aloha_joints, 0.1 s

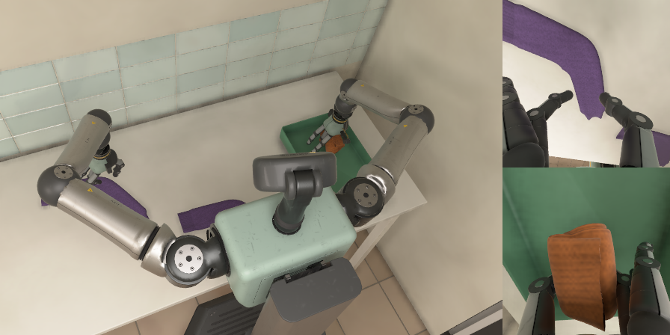R joints 100 64 -125 84 -64 7 20, 505 -500 855, 0 1 -100, 0 100 1, 8, tips 0 -16 144, 23 84 143, 0 10 146, -23 78 145. L joints 105 44 -123 86 -69 12 -128, 580 338 921, 0 0 -100, 19 -98 0, 40, tips 0 29 145, 23 -103 129, 0 -28 146, -23 -103 129. Torso joints 758. Base. Camera -328 377 2364, 46 -30 -84, -39 -91 11
[1.830, 0.770, -2.138, 1.498, -1.196, 0.206, -2.234, 0.32, 0.000, 0.029, 0.145, 0.023, -0.103, 0.129, 0.000, -0.028, 0.146, -0.023, -0.103, 0.129, 1.739, 1.123, -2.177, 1.471, -1.117, 0.122, 0.351, 0.07, 0.000, -0.016, 0.144, 0.023, 0.084, 0.143, 0.000, 0.010, 0.146, -0.023, 0.078, 0.145, 0.758, 0.000, 0.000, 0.000]

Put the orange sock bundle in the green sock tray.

[1.830, 0.772, -2.138, 1.501, -1.196, 0.205, -2.233, 0.32, 0.000, 0.030, 0.145, 0.023, -0.103, 0.129, 0.000, -0.028, 0.147, -0.023, -0.103, 0.129, 1.661, 1.105, -2.161, 1.441, -1.064, 0.106, 0.347, 0.00, 0.000, 0.010, 0.130, 0.023, 0.088, 0.139, 0.000, -0.028, 0.119, -0.023, 0.077, 0.145, 0.759, 0.000, 0.000, 0.000]
